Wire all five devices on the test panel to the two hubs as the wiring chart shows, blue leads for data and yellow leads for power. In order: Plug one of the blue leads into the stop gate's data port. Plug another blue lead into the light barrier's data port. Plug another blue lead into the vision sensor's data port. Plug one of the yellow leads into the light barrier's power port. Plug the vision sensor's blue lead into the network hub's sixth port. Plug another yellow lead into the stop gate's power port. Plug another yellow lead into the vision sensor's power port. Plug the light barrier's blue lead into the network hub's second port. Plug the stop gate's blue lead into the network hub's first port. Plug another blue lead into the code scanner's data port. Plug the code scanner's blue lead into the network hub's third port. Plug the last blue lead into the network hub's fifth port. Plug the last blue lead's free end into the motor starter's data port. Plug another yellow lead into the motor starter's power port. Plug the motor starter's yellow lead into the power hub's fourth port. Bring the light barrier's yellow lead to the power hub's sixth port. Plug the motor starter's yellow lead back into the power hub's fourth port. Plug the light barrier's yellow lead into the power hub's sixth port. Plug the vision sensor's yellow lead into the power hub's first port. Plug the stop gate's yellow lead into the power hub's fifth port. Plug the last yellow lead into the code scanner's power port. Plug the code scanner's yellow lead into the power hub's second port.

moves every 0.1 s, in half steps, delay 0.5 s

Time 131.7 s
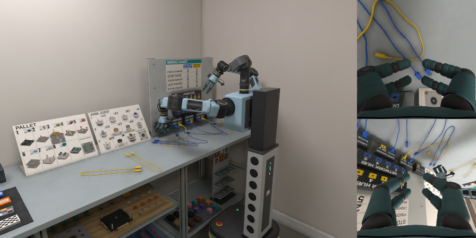C515 R552559706442581508486500401025t519480631i519520631m481520631r481480631e648534737 L469632665503600497426500433017t519517609i519483609m481483609r481517609e492562594

L414518376
L426522388498498502500
L439528406
L450534425
L463538447
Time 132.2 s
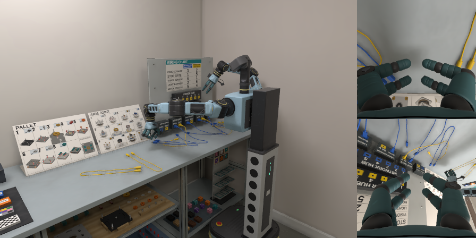C515 R552559706442581508486500401025t519480631i519520631m481520631r481480631e648534737 L448634637504600497426501432017t519517609i519483609m481483609r481517609e495567579

L476538465
L489526481
L497514492
hold
hold
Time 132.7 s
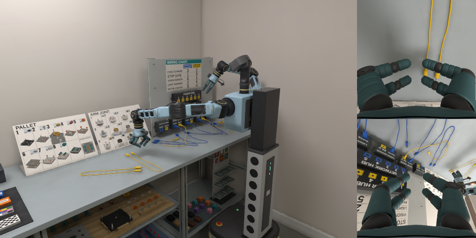C515 R552559706442581509486500401025t519480631i519520631m481520631r481480631e648534737 L431641614504600497427501432017t519517609i519483609m481483609r481517609e495571578

L502498500
Lt500501500i500499500m500499500r500501500
L499506504t500503500i500496500m500497500r500503500
L496520511t500503500
L492532513500502500500
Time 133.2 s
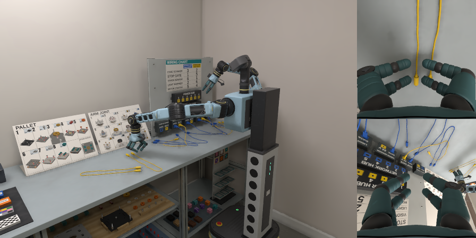C515 R552559706442581508486500401025t519480631i519520631m481520631r481480631e648534737 L428645611503600497427500432017t519517609i519483609m481483609r481517609e495572579

L492538513i500499500
L494536511
L499530504
L502520502
L507512503
L509508505
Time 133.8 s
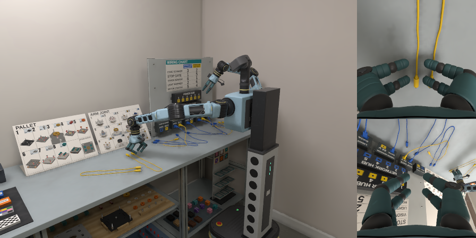C515 R552559706442581509486500401025t519480631i519520631m481520631r481480631e648534737 L427649613503600497427500432024t519520609i519480609m481480609r481520609e494573582

L509506507
hold
L505500503
hold
hold
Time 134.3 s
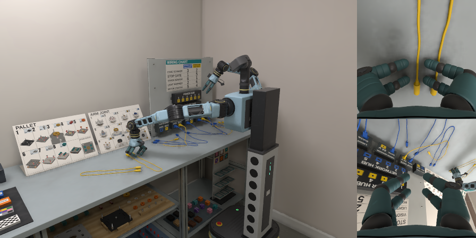C515 R552559706442581509486500401025t519480631i519520631m481520631r481480631e648534737 L426655614503600497426500432024t519520609i519480609m481480609r481520609e493576586

hold
Lm500499501
L504498501r500501501
L506498501
hold
Lm500499501
hold
Lm500498501
hold
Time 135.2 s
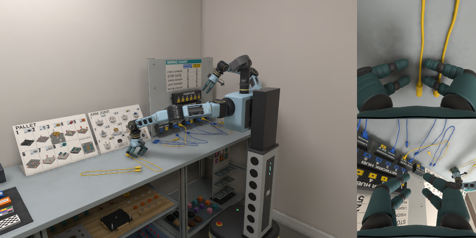C515 R552559706442581508486500401025t519480631i519520631m481520631r481480631e648534737 L427655615503600497426500432024t519520609i519480609m481480609r481520609e493576586

Lt500495500i500505500m500504500r500495500
Lm500505500
Lt500495500i500505500m500505500r500495500
Lt500495500i500505500m500505500r500495500
Lt500495500i500505500m500505500r500495500
Lt500495500i500505500m500505500r500495500
Lt500495500i500505500m500505500r500495500
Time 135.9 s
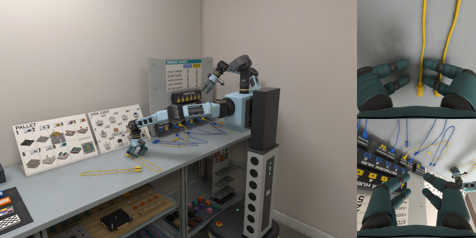C515 R552559706442581508486500401025t519480631i519520631m481520631r481480631e648534737 L428655615503600497426500432020t519518609i519482609m481481609r481518609e493576585

Lt500495500i500505500m500505500r500495500
Lt500495500i500505500m500505500r500495500
Lt500495500i500505500m500505500r500495500
L502500500t500495500i500505500m500505500r500499500
Lt500495499i500506499m500500499r500500499
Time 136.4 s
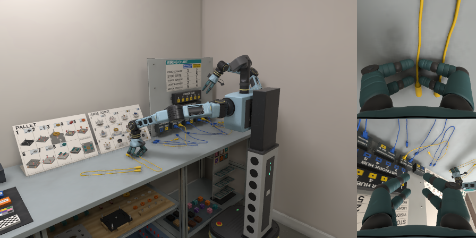C515 R552559706442581508486500401025t519480631i519520631m481520631r481480631e648534737 L428655615503600497426500432005t519510609i519489609m481489609r481511609e493576585

Lt500495498i500507498m500500499
Lt500497498i500505498m500501499
Lt500495495i500507494m500506496r500494496
L502500500t500492493i500511491m500510493r500490493
Lt500491492i500513489m500512491r500488491
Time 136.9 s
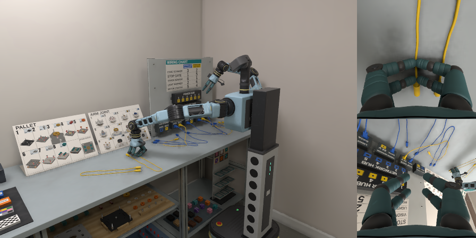C515 R552559706442581508486500401025t519480631i519520631m481520631r481480631e648534737 L428655615503600497426500432000t519505611i519492611m481492610r481508610e493576585

hold
Lt500491492i500513489
Lt500493494i500510492m500507494r500493494
hold
Lt500495496i500507495m500505497r500496497
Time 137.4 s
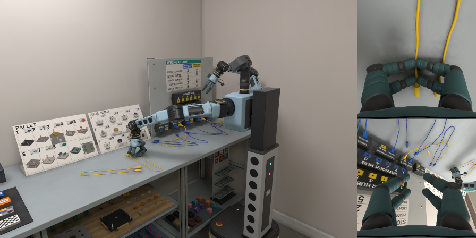C515 R552559706442581508486500401025t519480631i519520631m481520631r481480631e648534737 L427655615503600497426500432000t519504611i519493611m481493609r481507609e493576586

hold
L506484501t500494495i500508494m500505496r500495496
L509462503498498500500t500493495i500509493m500507495r500494495
L524438508500494500500t500494495i500508494m500506496r500495496
L543418517500488500500t500494496i500508495m500505497
L574414533500478500500i500509494m500506496r500494496
L603420547500468500500t500493495i500510493m500507495r500493495
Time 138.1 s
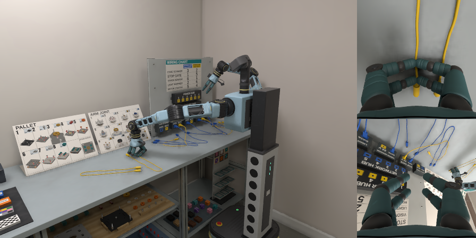C515 R552559706442581508486500401025t519480631i519520631m481520631r481480631e648534737 L427655615503600497426500432000t519505611i519492610m481494609r481507609e493576585

L627436559500460500500t500492494i500511492m500508494r500492494
L640448567502456500500t500492493i500512491m500509493r500491493
L651464571502452498500t500491493i500513490m500510492r500490492
L656476575502450498500t500491492i500513489
L658490574502450498500
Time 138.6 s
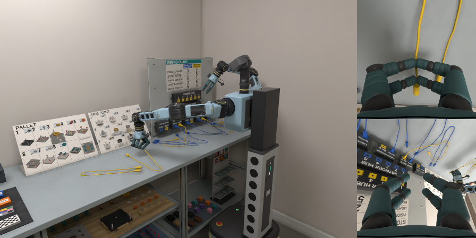C515 R552559706442581508486500401025t519480631i519520631m481520631r481480631e648534737 L435642619503600497432499426000t519505611i519493611m481494609r481507609e496572577

L657498572502450498500
L651504569502452498500e491490518
L640506565502456498500e485484531
L624508557502462498500e482480537
L609506550502466498500e480484540
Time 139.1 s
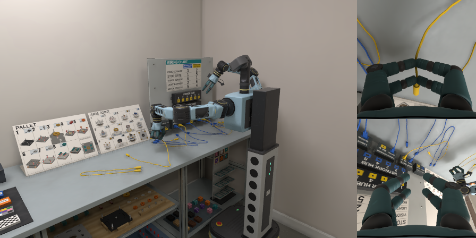C515 R552559706442581508486500401025t519480631i519520631m481520631r481480631e648534737 L464633633502600498460499409000t519504610i519493610m481494609r481507609e501572566

L589506540500472498500
L572506531500478498500
L550506520502484498500
L528502512
hold
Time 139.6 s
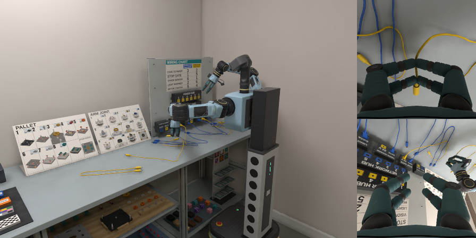C515 R552559706442581508486500401025t519480631i519520631m481520631r481480631e648533737 L493634647501600500490500400000t519504610i519493610m481494609r481507609e499571570

Lt500493495i500510493m500507495r500493495
L504500499500500500500t500495496i500507495m500505496r500496496
hold
hold
hold
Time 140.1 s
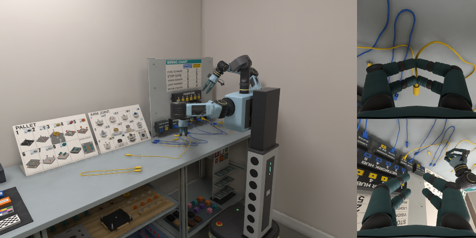C515 R552559706442581508486500401025t519480631i519520631m481520631r481480631e648534737 L504635652502600500504500400000t519504610i519493610m481494609r481507609e496569576

L502498498r500495497
R504492499e498492500 L502490498m500505497e500490502
R502480500e498480500 L502478500e498478502
R502464500e498464500 L502462500e498462502
R504448499e498452500 L502448500e498452502
R504436499e498444498 L502436500e500442502
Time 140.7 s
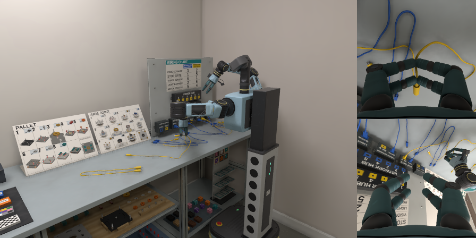C515 R552559706442581508486500401025t519480631i519520631m481520631r481480631e648534737 L504635652502600500504500400000t519505610i519493610m481494609r481507609e496569577

R504430499e498442498 L502432500e500442502
R504436497e498444498 L502436500e500442502
R504442497e498446500 L502440500e500446502
R502446500e498446500 L502444500e498446502
R502446500e498446500 L502446500e498446502
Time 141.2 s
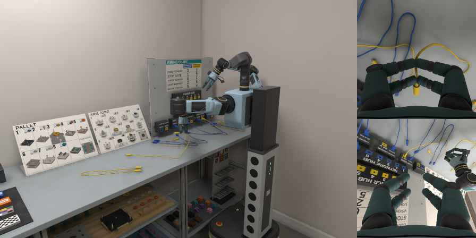C515 R552553706442581508486500401025t519480631i519520631m481520631r481480631e648529737 L504629652502600500504500400000t519505610i519493610m481494609r481507609e496564576

R502446500e500446500 L502446500e498444502
R504446499e500448500 L504448499e498446502
R504448499e500450500 L504448499e498448502
R504448499e500450500 L504448497e498450502
R504448499e498450500 L502448498e500448502
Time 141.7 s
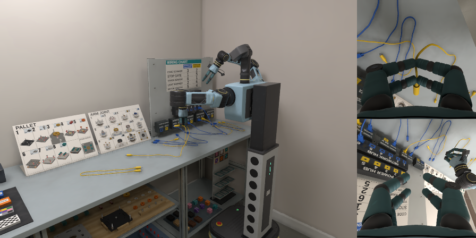C515 R552540706442581508486500401025t519480631i519520631m481520631r481480631e647517737 L504616652502600500504500400000t519505610i519493610m481494609r481507609e496552576

R504448499e498450502 L502448500e498448502
R504454499e498450502 L502452500e499448504
R504462499e501452504 L502460500e499450504
R504476499
hold
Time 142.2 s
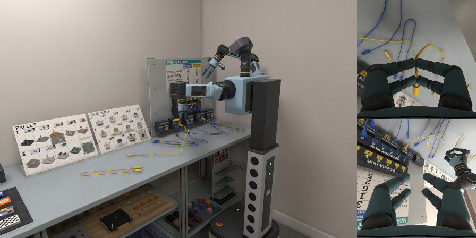C515 R552528706442581508486500401025t519480631i519520631m481520631r481480631e647504737 L504604652502600500504500400000t519505610i519493610m481494609r481507609e496539576

R502496500 L504496499
hold
hold
hold
hold
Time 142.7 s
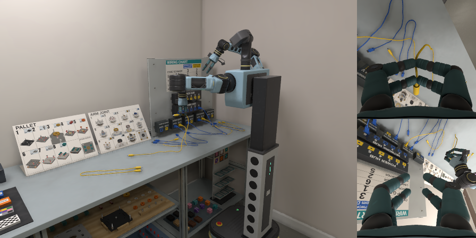C515 R552521706442581508486500401025t519480631i519520631m481520631r481480631e648496737 L504597652502600500504500400000t519505610i519493610m481494609r481507609e496531576

Lm500505496 B499500497
B498501488
B496501477
B493502467
B491503457
B489504447
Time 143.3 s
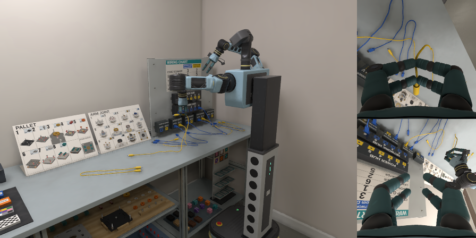C515 R552521706442581508486500401025t519480631i519520631m481520631r481480631e648496737 L504597652502600500504500400000t519505610i519493610m481494609r481507609e496530576

B488504439
B486504433
B485505428
B485505423
B485505420
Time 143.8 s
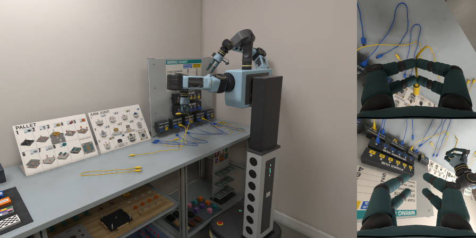C515 R563521710443581515475500403025t519480631i519520631m481520631r481480631e659496731 L509597661502600500492500400000t519505610i519493610m481494609r481507609e493530585

B484505419
B483506420
B484506422
B485505426
B486504431
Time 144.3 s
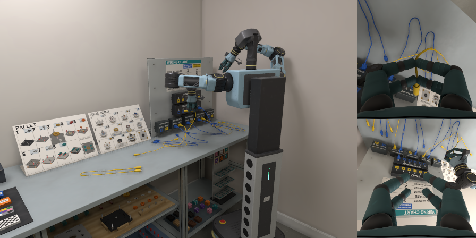C515 R589521713449581529450500413025t519480631i519520631m481520631r481480631e686496710 L524597680502600499466500406000t519505610i519493610m481494609r481507609e489530610

B487504437
B489504444
B491503453
B493502463
B495502473
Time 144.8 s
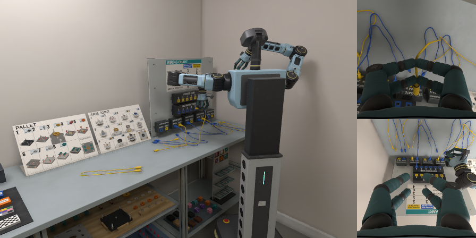C515 R617521708460581543428500431025t519480631i519520631m481520631r481480631e709496677 L546597696502600499441500419000t519505610i519493610m481494609r481507609e492530639

B497501484
hold
hold
L498510512 B500500500
L494524527
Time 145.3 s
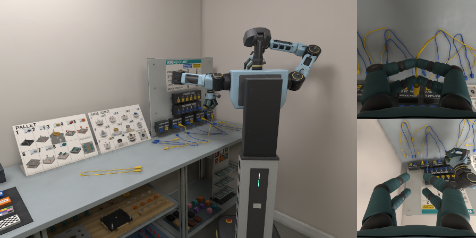C515 R633521702468581549416500445025t519480631i519520631m481520631r481480631e719496653 L561597702501600499427500431000t519505610i519493610m481494609r481507609e498530658

L489546544
L487566557502500502500t500494496i500508495r500495496
L485590569t500493495i500509494m500507495r500494495
L484606579504502501500i500510492m500508494r500493494
L482612588504502501500t500492493i500511491m500509493r500492493e549522565
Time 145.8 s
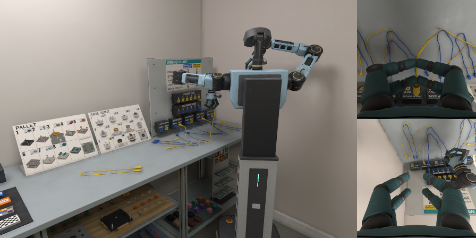C515 R635521701469581550415500447025t519480631i519520631m481520631r481480631e720496649 L562598704502600498426500432000t519505610i519493610m481494609r481507609e500530661

L478612591i500512490m500509492r500491492
L471602588504502501500t500491493i500513490m500510492r500490492
L464590581
L459574571
L457560561
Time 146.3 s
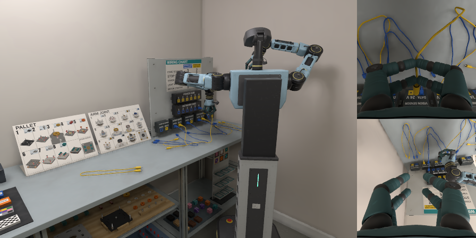C515 R635521701469581550415500447025t519480631i519520631m481520631r481480631e720496649 L559615718501600498426499433000t519504610i519493610m481494609r481507609e505532669

L459546551504500501500
L466534542
L480520525
hold
Lt500492494i500511492m500509493r500491493
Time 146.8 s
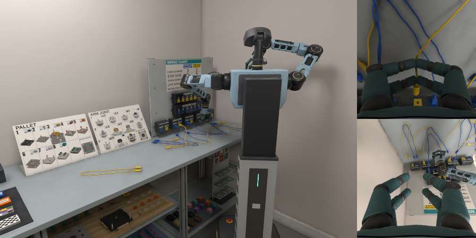C515 R635521701469581550415500447025t519480631i519520631m481520631r481480631e720495649 L553634735500600498425499433000t519504610i519493610m481494609r481507609e515539680

Lt500494496i500508495m500506496r500494496
Lt500495496i500507495m500505496r500496496
L500498498502500500500
Lm500505496
hold
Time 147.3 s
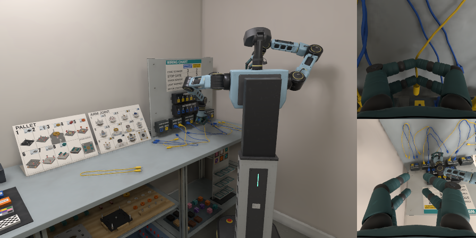C515 R635521701469581550415500447025t519480631i519520631m481520631r481480631e720495649 L547640742500600500425500433000t519504610i519493610m481494609r481507609e519544683

Lr500495497
L496498503502500502500
L490500514505500505500
L481500523507498507500
L478502528507498507500
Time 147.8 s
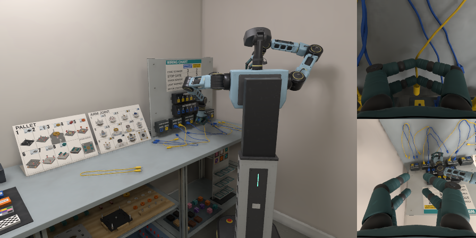C515 R635521701469581550415500447025t519480631i519520631m481520631r481480631e720495649 L547640742500600501425500433000t519505610i519493610m481494609r481507609e519544683

L480500525505498505500
L483500521
L488498514
L493498507
L498498502502500502500
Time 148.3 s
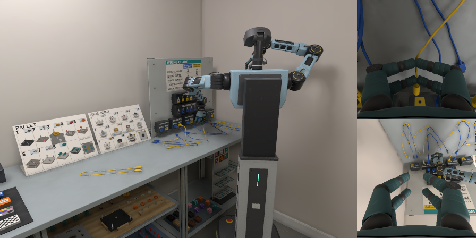C515 R635521701469581550415500447025t519480631i519520631m481520631r481480631e720495649 L545641745497600503426500433000t519505610i519493610m481494609r481507609e519544683

hold
hold
hold
Lt500494496i500508495r500494496
L498498500t500494495i500509494m500506495
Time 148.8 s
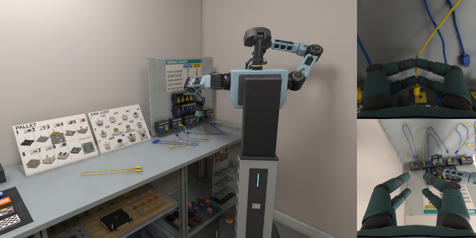C515 R635521701469581550415500447025t519480631i519520631m481520631r481480631e720495649 L542641749496600504426500432000t519505610i519493610m481494609r481507609e521545684

L495496505
L493496509
L491496509
L491498509
L491498509
L490498512t500493495i500509493m500507495r500493495
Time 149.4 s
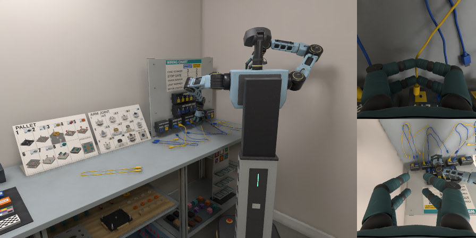C515 R635521701469581550415500447025t519480631i519520631m481520631r481480631e720495649 L542641750495600505426500433000t519504610i519493610m481494609r481507609e521545684

L486498512500500500500t500492494i500511492m500508494r500492494
L482500515t500491493i500512490m500510492r500490492
L496502501t500491492i500514489m500511491r500489491
L496502499t500490491i500514488m500512490r500488490
hold
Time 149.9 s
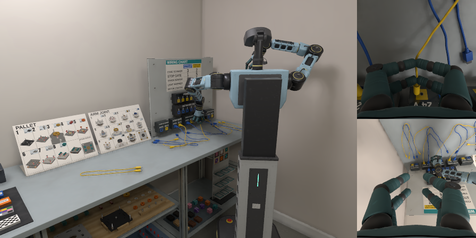C515 R635521701469581550415500447025t519480631i519520631m481520631r481480631e720495649 L541641752495600505426500433000t519504610i519493610m481494609r481507609e523546685

Lt500490492
Li500514489
hold
Lt500490491i500515488
Lt500489491m500512489r500488489
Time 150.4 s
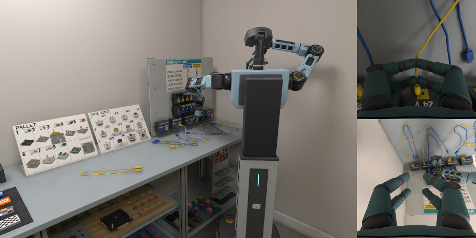C515 R635521701469581550415500447025t519480631i519520631m481520631r481480631e720495649 L541641752495600505426500433000t519504610i519493610m481494609r481506609e523547685

L494498501
L496498499m500512490
hold
L492498501
L490498504
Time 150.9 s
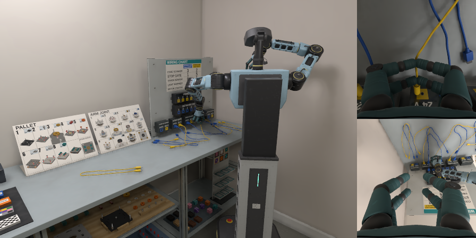C515 R635521701469581550415500447025t519480631i519520631m481520631r481480631e720495649 L541641752495600505426500433000t519504610i519493610m481495608r481506609e523547685

L489498506
L487500508
L485502510
L484502513
L480500513
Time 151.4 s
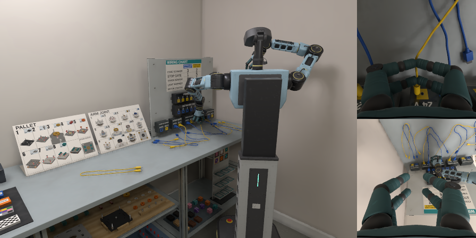C515 R635521701469581550415500447025t519480631i519520631m481520631r481480631e720495649 L541641752495600505426500433000t519504610i519493610m481495608r481506609e523546685

L478500514
L494502501
L492504499r500488490
Lr500487489
L494498499
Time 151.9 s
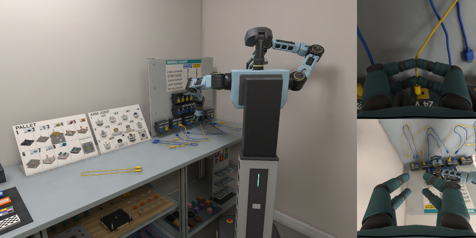C515 R636521701469581550415500447025t519480631i519520631m481520631r481480631e720495649 L541640752495600505426500433000t519504610i519493610m481495608r481506608e524547685

hold
hold
hold
hold
hold
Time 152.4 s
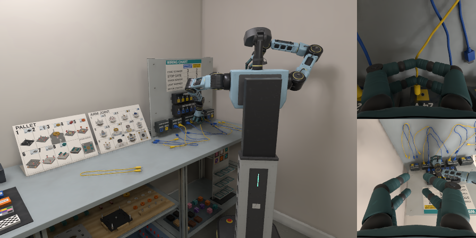C515 R635521702469581550415500447025t519480631i519520631m481520631r481480631e720495649 L540641752495600505426500433000t519504610i519493610m481494609r481507609e523547685

hold
L502496488
L512496476500500498500
L524496462497500496500
L532496457495502495500t500491492i500513489m500511491r500490491
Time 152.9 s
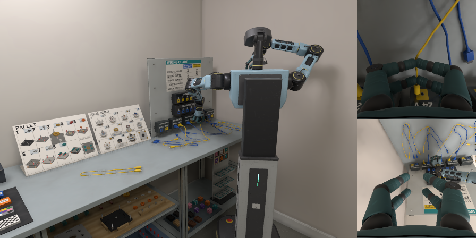C515 R635521701469581550415500447025t519480631i519520631m481520631r481480631e720495649 L541641752495600505426500433000t519504610i519493610m481494609r481506609e523547685

L532496457493502493500t500493495i500510493m500507495r500493495
L526496461493502493500t500492494i500511492m500508494r500492494
Lt500494496i500508495m500506496r500495496
L508498487495500497500t500494495
L503498495498500498500
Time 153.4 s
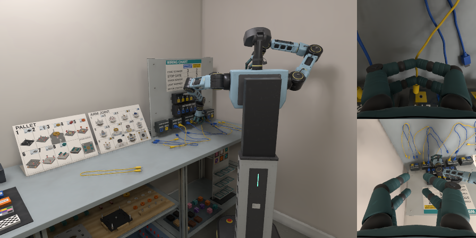C515 R634521702469581550415500447025t519480631i519520631m481520631r481480631e720495649 L543641748496600504426500433000t519504610i519493610m481495609r481506609e521546684

Li500509494
hold
Lm500506495r500494495
hold
L494498501502500502500t500493495i500510493m500507495r500493495
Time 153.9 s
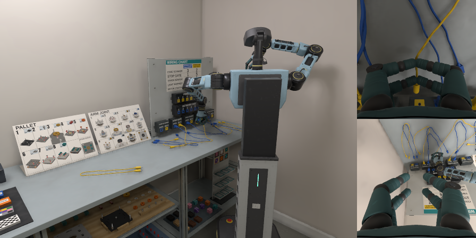C515 R635521701469581550415500447025t519480631i519520631m481520631r481480631e720495649 L547640743500600501425500433000t519504610i519493610m481494609r481507609e518545682

L485496506507500505500
L474496514509498509500
L469496519509498509500
L471496521507500507500t500494495i500509494m500506496r500494496
L477496518505500505500
L486498512
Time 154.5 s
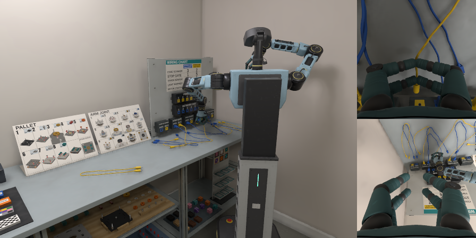C515 R635521701469581550415500447025t519480631i519520631m481520631r481480631e720495649 L547640743500600501425500433000t519504610i519493610m481494609r481507609e518545682

hold
L498498500m500506495r500494495
hold
Li500509493r500493495
Lt500493495m500507495
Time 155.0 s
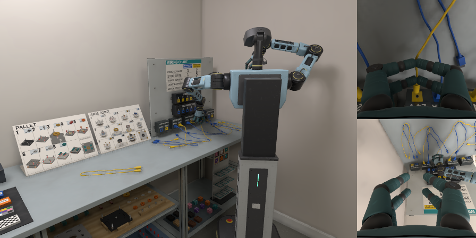C515 R635521701469581550415500447025t519480631i519520631m481520631r481480631e720495649 L540640747495600506426500433000t519504610i519493610m481494609r481507609e518545682

hold
L498498500t500494495i500509494m500506496r500494496
L494498503
L493498507
L491498507
L491500509m500506495
L491498509r500494495
